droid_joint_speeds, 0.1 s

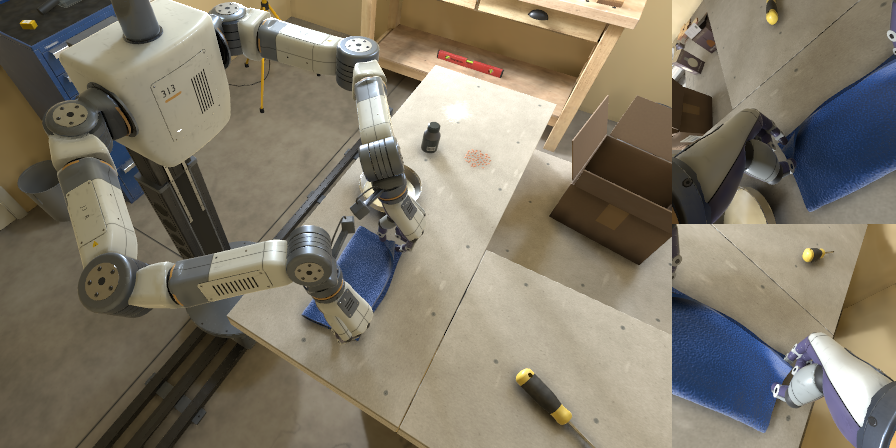R joints 75 34 -64 77 -119 86 -144, 662 -206 1102, -25 -1 -97, 97 2 -25, 13, tips 15 27 124, 15 67 125, 6 43 74, -10 41 63, -22 39 58. L joints 89 11 -87 66 -111 81 -122, 658 5 1102, -26 0 -97, -97 -3 26, 13, tips 15 -28 124, 15 -68 125, 6 -44 73, -10 -40 66, -22 -40 58. Torso joints 811. Base. Camera 828 -480 1853, -32 50 -81, 85 53 -1

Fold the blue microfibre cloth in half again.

[0.07, -0.13, -0.02, -0.25, -0.04, -0.08, -0.11, 0.78, 0.002, -0.032, 0.002, -0.001, 0.032, 0.001, 0.000, 0.000, 0.000, 0.000, 0.002, 0.012, 0.000, 0.000, 0.000, 0.02, -0.07, -0.01, -0.22, -0.04, -0.10, -0.13, 0.79, 0.000, 0.029, 0.000, 0.002, -0.029, 0.002, 0.000, 0.000, 0.000, 0.000, 0.000, 0.000, 0.000, 0.000, 0.000, 0.000, 0.000, 0.000, 0.00]
